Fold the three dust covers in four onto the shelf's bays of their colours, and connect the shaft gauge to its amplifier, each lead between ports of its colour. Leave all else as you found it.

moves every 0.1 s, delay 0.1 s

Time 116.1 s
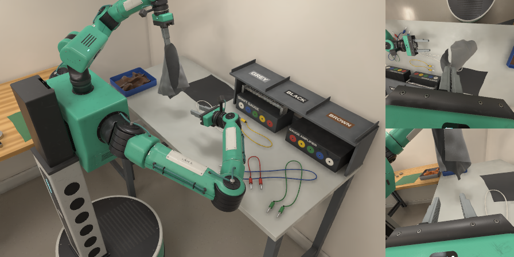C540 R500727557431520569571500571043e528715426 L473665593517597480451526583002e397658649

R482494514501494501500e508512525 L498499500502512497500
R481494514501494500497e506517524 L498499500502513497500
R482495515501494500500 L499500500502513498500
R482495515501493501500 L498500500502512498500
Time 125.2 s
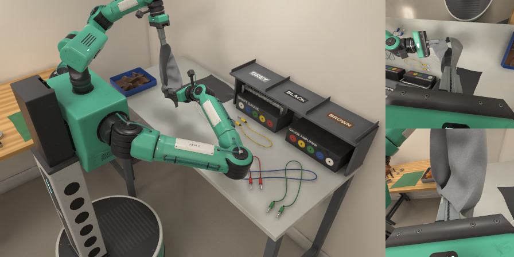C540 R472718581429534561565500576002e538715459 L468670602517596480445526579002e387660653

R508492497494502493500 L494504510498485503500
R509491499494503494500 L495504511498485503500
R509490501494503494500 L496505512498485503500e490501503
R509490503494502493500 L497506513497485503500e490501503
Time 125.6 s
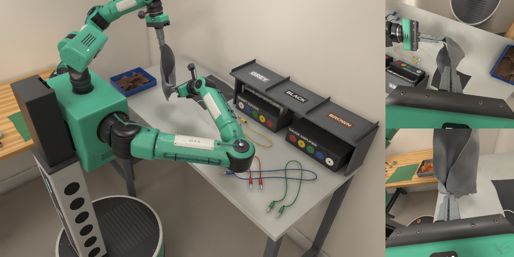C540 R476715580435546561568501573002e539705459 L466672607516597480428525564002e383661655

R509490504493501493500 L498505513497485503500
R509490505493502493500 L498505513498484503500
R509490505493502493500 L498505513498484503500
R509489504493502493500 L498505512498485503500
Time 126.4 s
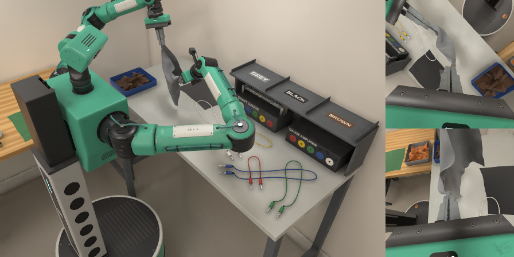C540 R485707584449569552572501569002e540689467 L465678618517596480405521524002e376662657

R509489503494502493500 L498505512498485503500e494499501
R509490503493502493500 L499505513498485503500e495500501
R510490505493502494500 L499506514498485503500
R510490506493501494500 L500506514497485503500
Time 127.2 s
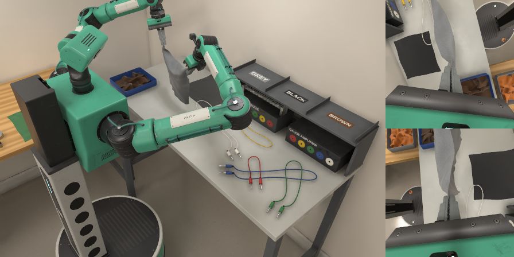C540 R494699590466586538575500566002e537675480 L465684631517597480403513479002e371664659

R512492512494501494500e492483523 L505509516497485503500
R512492512494501494500 L505509516498485503500
R512491512493501494500 L505509516498485503500e502501500
R512492512493501494500 L505509516498485503500e502500500
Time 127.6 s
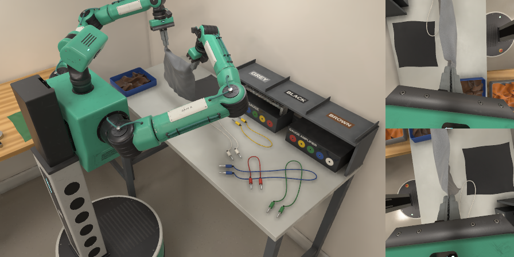C540 R499696596474592530576501565002e534668488 L468688638517597480410507458002e371665659

R512491511494501494500 L505508516498485503500
R511492510495501494500 L504508514498486503500
R508494507496501496500 L503506510498490502500
R505496504497501497500 L502504506499493501500
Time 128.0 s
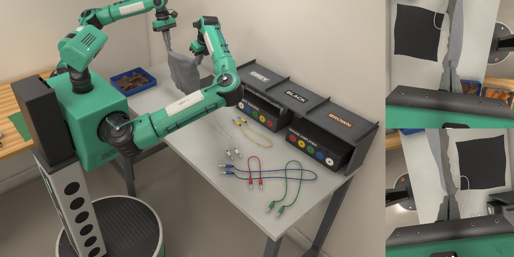C540 R504693601482596522577500564002e530663497 L470692645517597480420501440002e371666660

R503497501
hold
hold
L500499499
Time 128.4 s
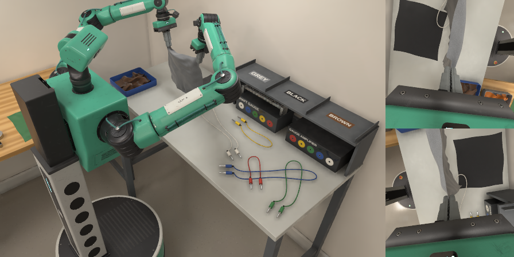C540 R506692602484597520577500563002e529661500 L470693646517597480423500436002e371666660

hold
hold
hold
R500500498 L500499498
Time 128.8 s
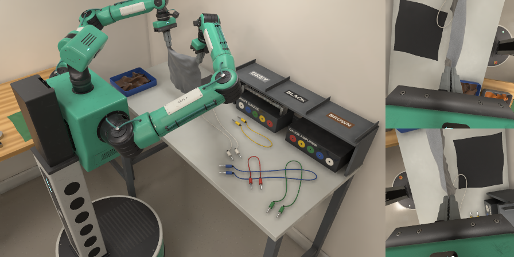C540 R506692602484597520577500563002e529661500 L470693646517597480423500436002e371667660

hold
L500499498
hold
hold
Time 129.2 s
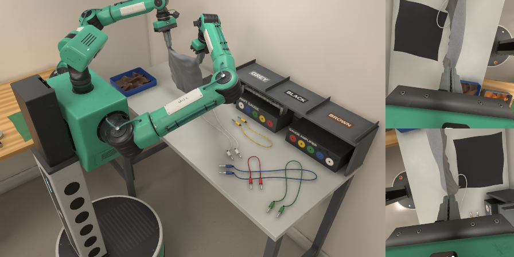C540 R506692602484597520577500563002e529661500 L470693646517597480423500436002e372666660

hold
hold
hold
hold
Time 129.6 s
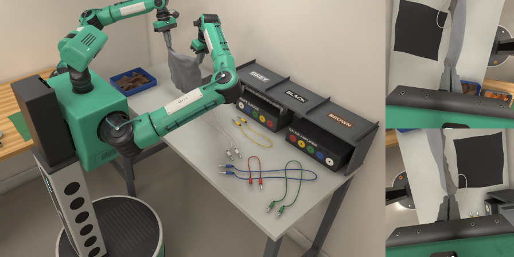C540 R506692602484597520577500563002e529661500 L470693646517597480423500437002e372666660

R498502496 L497502497
R496505494 L495506496
R494511490 L491511493
R491515487 L488515491
R489518484 L485517489
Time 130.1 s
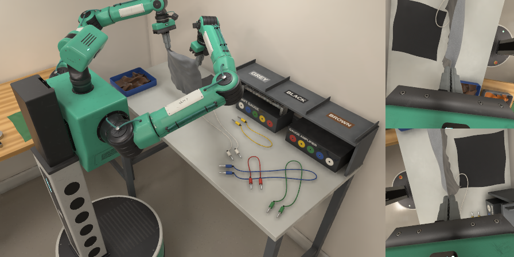C540 R504695600484597520577500563002e530663498 L468696645517597480423501437002e369668661

R487518484e505506489 L485518488e487507503
R486518484e504505490 L484518488e487506502
R485518485 L484518487
R484518485 L483518487
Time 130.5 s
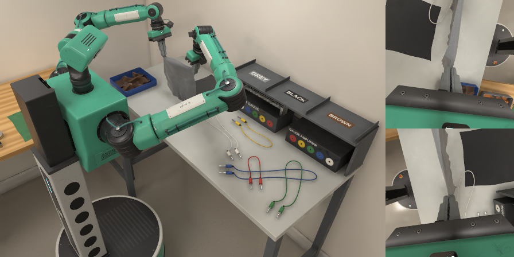C540 R500703593484597521577500563002e532665492 L462704640517597480423501437002e363671662

R484518486 L483518487
R484518486 L484518487500500501500
R484519486499500500500 L484519486
R484519486e502504496 L484519486
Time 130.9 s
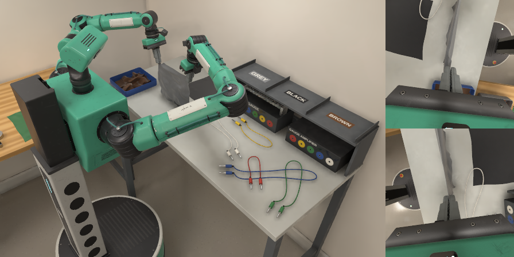C540 R493711588484596521577500563002e534668489 L456712635517596480423501436002e356675663

R484518487 L484519487
R484518487 L484518487e488507501
R485519487 L484518487e488504500
R485518486 L484518487e489506500
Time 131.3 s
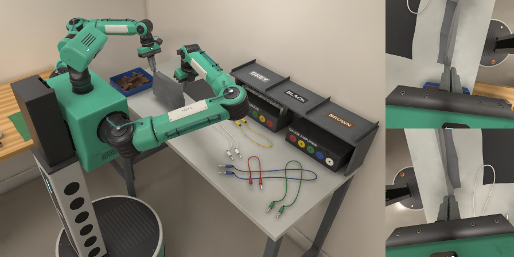C540 R486719583484597520577500563002e535670487 L449721630517597480423500437002e351679664

R485518486 L484518487
R484518486 L484518486
R484519487 L484519487
R485518487 L485518487
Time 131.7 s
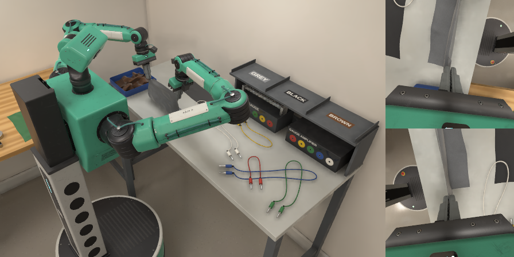C540 R480728577484597520577500564002e536673485 L443729624517597480423500437002e345682664

R486516488 L486516488
R489512490 L490512491
R493508493 L493508494
R497504496 L496503497
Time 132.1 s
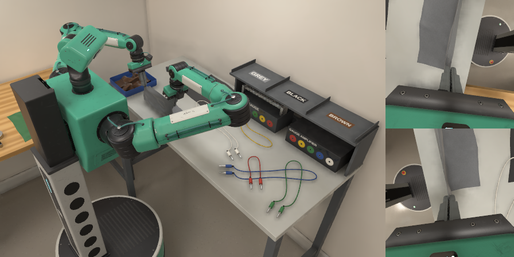C540 R475735573484597520577500564002e537676485 L437736620517597480423500437002e341685664

R499501498e500498500
L500499499
hold
hold
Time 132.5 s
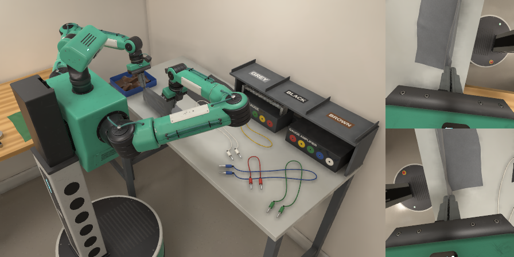C540 R474736572483597520577500564002e537675485 L437737619517597480423500437002e341685664

hold
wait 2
R502500501499500500500 L501500501500500501500
R504502503497500500500 L503502503500500503500
R507504506494500501500 L506504507501500506500
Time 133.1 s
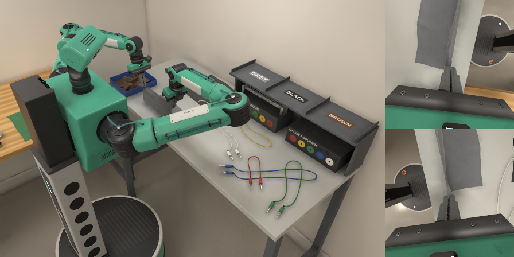C540 R474736572483597519577501564002e537675485 L437737620516597480423499437002e341685664

R510506509492500502500 L509506511501500509500
R512507510491499502500 L511507513501500510500
R513508510491499502500 L511507513500500510500e525496502
R512510509491500503500 L510508511499500509500e524497501
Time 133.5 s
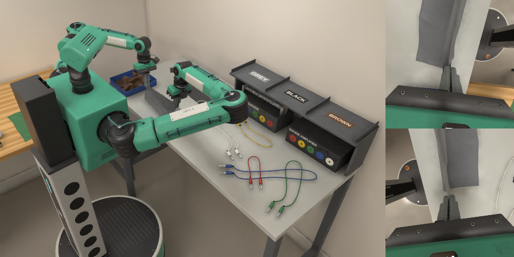C540 R479739577481598507576510564002e536677491 L441740625503598480423490437002e350685665

R511511508492500504500 L510510510498500508500e523502501
R511512507494500505500 L510512509496500508500e522505501
R511513507494500506500 L510512509495500507500
R511514507494500507500 L510513508495500507500
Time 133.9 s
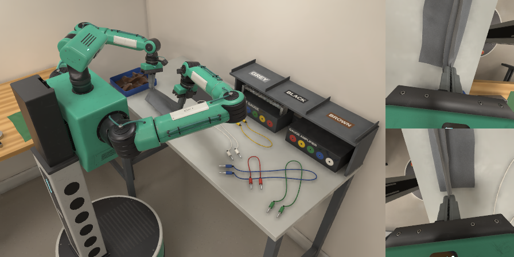C540 R483744581474596497575522562002e536681497 L446745629492596475425477438002e359685665

R511514506494500507500 L510514508495500507500
R511514506495500507500 L509514508495500508500
R510515506495500506500e498514511 L509514508495500507500
R508516505495500506500e497513513 L508515507495500507500
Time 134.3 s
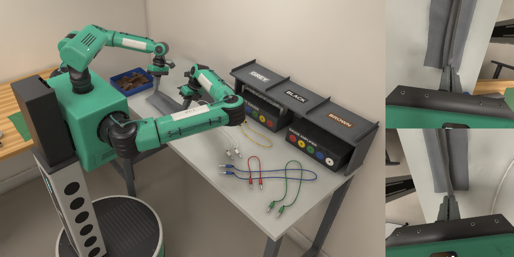C540 R488750585464592489572535559002e535688501 L450751633482593467428464440002e367688665

R508516504494500506500 L507516506495500506500
R508516504495500506500 L506515505496500506500
R507515503496500505500 L506515505497500505500
R505511502497500504500 L504511504497500504500
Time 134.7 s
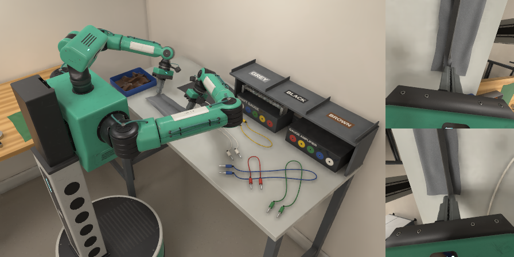C540 R491757587455588482568546556002e534694505 L453758635474588460432454443002e375693664

R503507501498500502500 L502507502498500503500
L500503501e509499498
Re499500504 Le504499499
hold
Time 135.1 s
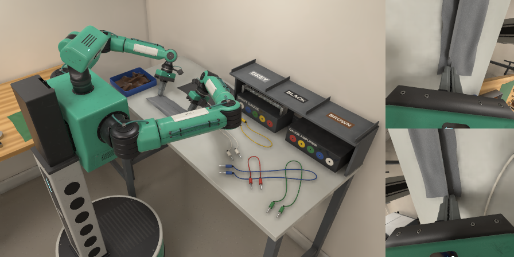C540 R492760588453586480567550555002e534698508 L455761636471586457433450445002e379695664

R500498499500500500500
hold
hold
hold
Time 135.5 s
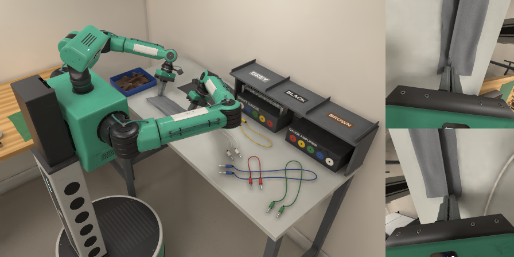C540 R492760588453586480567550555002e534698508 L455761636471586458433450445002e379695664

R501499499 L501499501
R502499500500500500522 L503499503500500500522
R502498500 L503498503
hold
hold
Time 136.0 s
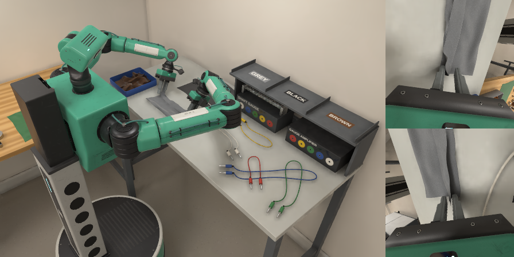C540 R493760589452585479567550555023e534698508 L456761638471586457433450445024e380695663

hold
hold
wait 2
R501497500 L501497500
R503495501500500499500 L502495501
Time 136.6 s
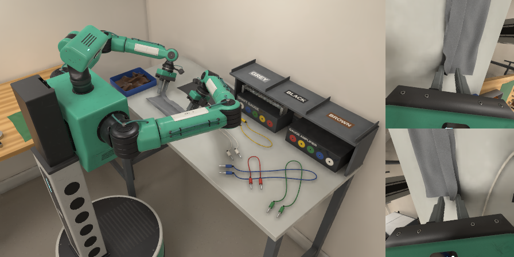C540 R493760589452586479567550555024e534698508 L456761638471586457433450445024e380695663

R505492503501500498500 L505492503501500499500
R507488505502500497504 L507488505503500498504
R507481506504500495500 L508481506505500494500
R506476505507501492504 L508476505507501491504e495484500
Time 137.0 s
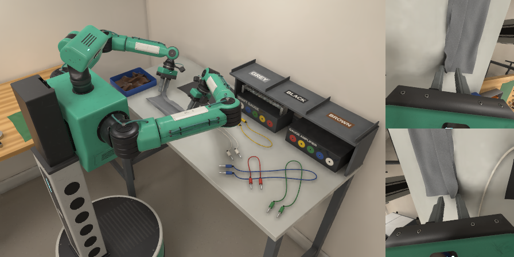C540 R495757590455587481568548556028e533696508 L458758639472587459433452444028e381694663

R500474501508503490500 L506474503507503489500e493481500
R493474496508506489504 L504474500507506489504e493484500
R485476492508510490500 L503476499506509489500
R480479489507513491504e503476479 L502478497505511489503
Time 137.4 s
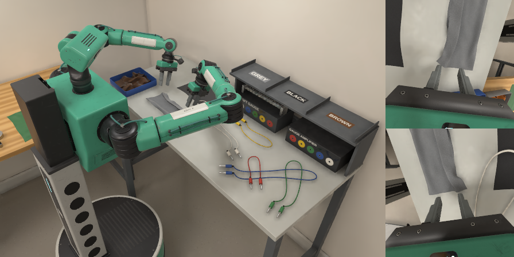C540 R495747591466594492576532557036e534687504 L461748641484594469424468444036e377687663

R477481487506514492500e501478483 L502481496504513490500
R475482488506514493500e499478486 L504483496504514491500
R476487490505515495500e498482491 L506487496502515494500
R477491493503516497500e497484497 L509491496501516495503
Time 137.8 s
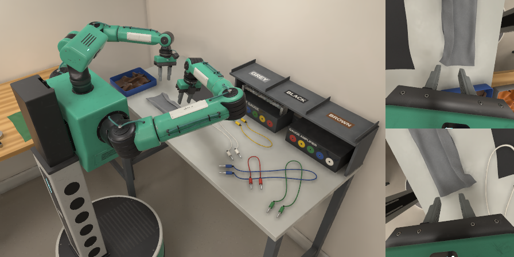C540 R486739586478597508589517543040e535677496 L462740640493597477411483457039e373683664

R478494495502516498500 L512494496500516496500
R478496497501517498503 L513497496500517497500
R478497498501518498500 L512497495499517498500
R478496499501518499503 L512497493499517498500
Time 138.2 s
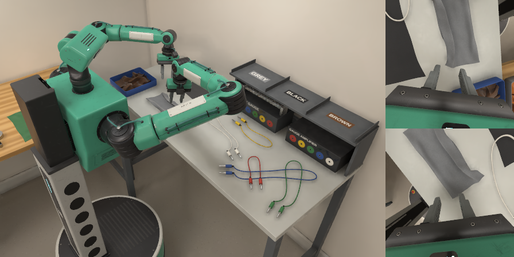C540 R477736584485598516597511521041e533670496 L467737639493598480403489479042e378683663

R479496500500517499500 L511497492499517498500
R479496501500517498500e488483516 L511497491500518498503
R480497502501517498500e487482517 L510497491500517498500e517499494
R481497503501517498500e486483518 L509496489499517498503e516498495
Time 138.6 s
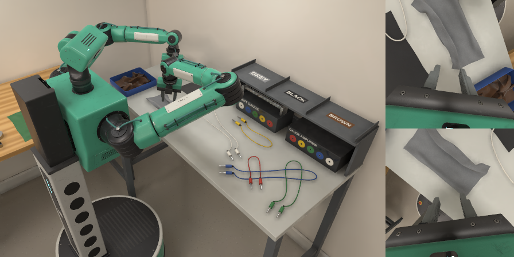C540 R468735584492598520599509495044e529663501 L472736636490598480401491505043e385684661

R482496504500518498500 L508496489499517498500e516500495
R482496505500518498503 L508497488499518498500e515502495
R483497506500517498500 L507497488498517498500e515502495
R483497506500517498500 L506497486498517499500e514502495
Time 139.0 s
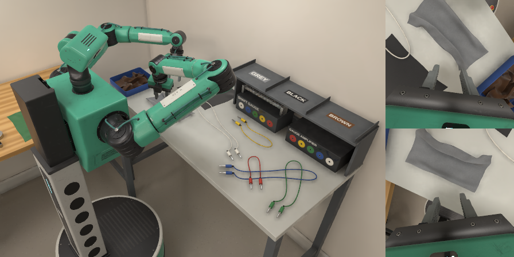C540 R461734586501598522595506470047e522655509 L476735632488598482405494530046e391683659

R485496506500517498500 L505497486499517499500e513501495
R486497507500518498500 L504497485499517499503e512501495
R487497507500518498500 L503496485498517498500e513501495
R488497507500517498503 L503497484498517499500
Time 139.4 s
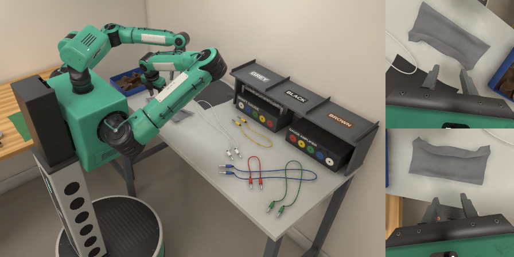C540 R455733589509597521584503447047e514649518 L478734626485597483415496553049e396683657

R489496508500516498500 L502497485498517499500
R491497507499515499500 L501497486498516499500
R493498505499512499500 L500498489499512499500
R495498503500508499500 L499499492499507500500
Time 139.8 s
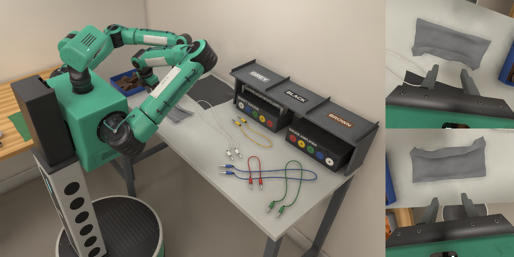C540 R450732593517597517569501428050e506645525 L479733621482597484431500572049e400684656

L499498495500504500500
hold
L500499499500500500500
R500499499500500500500
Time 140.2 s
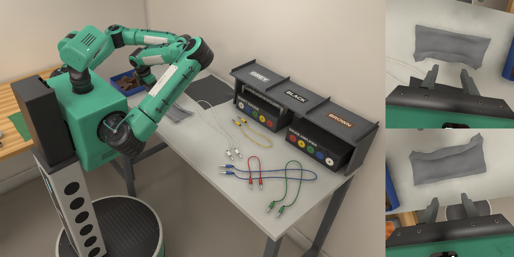C540 R449732594519597515564500423050e503644527 L479733619482597485437500577049e401684655

R500500499
R501503500 L499502498
R504508501 L498507497
R507515504 L497515496
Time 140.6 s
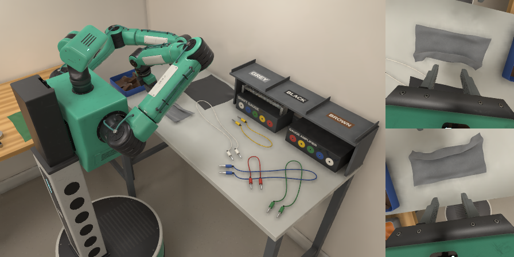C540 R449733594519597515564500423050e503645528 L479733619481597485436500577049e401685655

R510520507501500499500 L496520496499500501500e501510501
R512524508 L496524495e500509501
R512526509501500499500 L495525494
R513527508501500499500e502515509 L495526494500500501500
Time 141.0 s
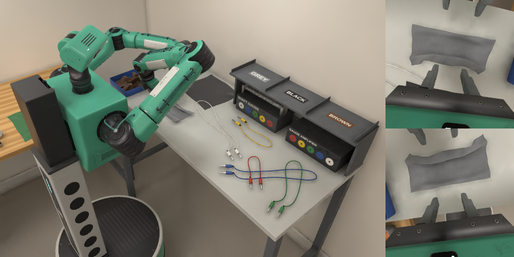C540 R453741597519597516564500423050e505649530 L478741617480597484437500577049e400688656

R512526508501500499500 L495526495499500501500
R511524507501500499500 L495524495
R510522506501500499500 L496521495
R507518503501500499500 L498517496500500500500
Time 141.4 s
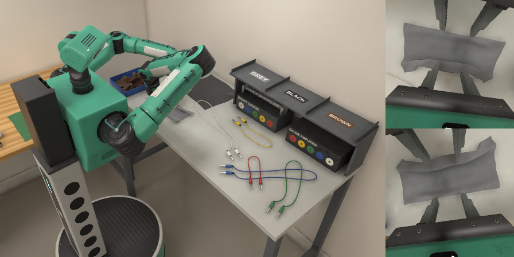C540 R458752601520596517564500423050e506655534 L476753616479596483436500577049e400694657

R503514501 L499514497
R501511500 L499511498
R500510499 L499510499
R500509499 L500509499
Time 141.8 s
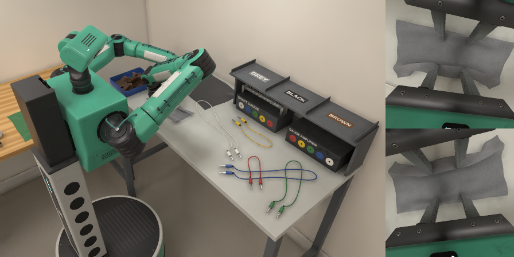C540 R460759602521596517564500423050e506660536 L475760615479596483437500577049e400698657

R500508499 L500508499
R500506499e498503504 L500506498e503501499
R500504499 L500504499
hold
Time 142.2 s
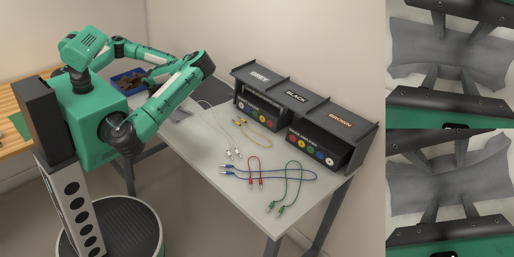C540 R460763603521596517564500423050e506661537 L475763615479596482437500577049e400699657

hold
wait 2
R499502499 L500502499
R499503499 L500503499
hold
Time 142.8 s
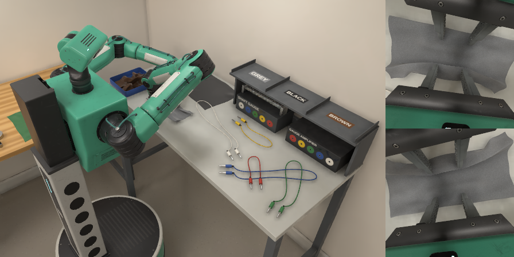C540 R460763603521596517564500423050e506661538 L475764615479596483437500577049e400699657

hold
R500503499500500501494 L500503499500500500495
hold
hold
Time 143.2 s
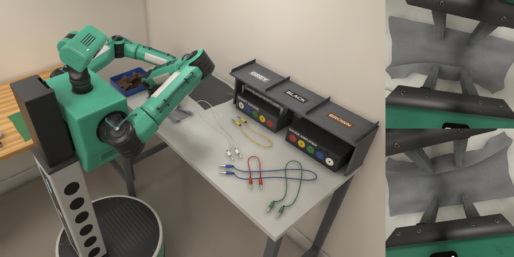C540 R460763602521596517564499423044e506661538 L475764615479596483437500577045e401699656

hold
R499503499501500500493 L499503499499500500493
hold
hold
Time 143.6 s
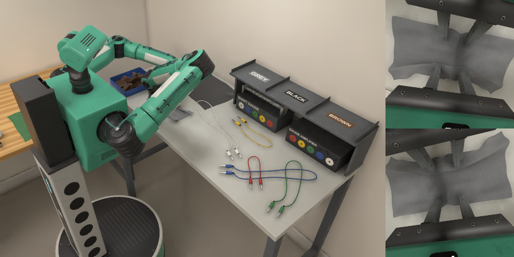C540 R460763602522596518564500423037e506661538 L475764615479596482437500577038e401699656

hold
R499503499500500501494 L499503499500500500494
hold
hold
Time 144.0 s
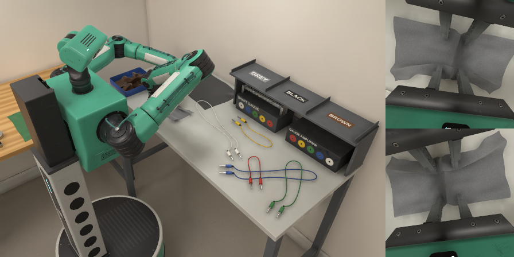C540 R460763602522596517564500423032e505661538 L475764615479596483437500577032e401699656

hold
R499503499500500500494 L499503499500500500494
hold
hold
hold
